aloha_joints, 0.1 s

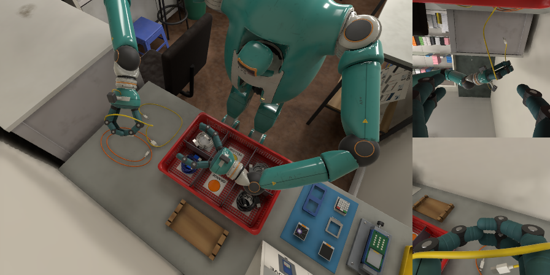R joints 83 77 -81 108 55 -29 139, 605 -213 1034, 74 36 -57, 43 -90 -2, 0, tips 0 -6 128, 12 3 130, -12 3 130. L joints 66 44 -77 78 16 49 -37, 490 -33 1002, 1 -99 14, 100 1 1, 109, tips 0 64 146, 12 -63 147, -12 -63 147. Torso joints 487. Base. Camera 707 174 1620, -37 -26 -89, -56 83 -1
[1.146, 0.769, -1.347, 1.362, 0.287, 0.857, -0.641, 0.87, 0.000, 0.064, 0.146, 0.012, -0.063, 0.147, -0.012, -0.063, 0.147, 1.453, 1.340, -1.418, 1.879, 0.960, -0.508, 2.435, 0.00, 0.000, -0.006, 0.128, 0.012, 0.003, 0.130, -0.012, 0.003, 0.130, 0.487, 0.000, 0.000, 0.000]

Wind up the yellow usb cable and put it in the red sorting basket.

[1.147, 0.771, -1.347, 1.365, 0.287, 0.856, -0.641, 0.87, 0.000, 0.063, 0.146, 0.012, -0.063, 0.147, -0.012, -0.063, 0.147, 1.394, 1.281, -1.384, 1.884, 0.755, -0.675, 2.678, 0.00, 0.000, -0.004, 0.127, 0.012, 0.002, 0.129, -0.012, 0.002, 0.129, 0.487, 0.000, 0.000, 0.000]
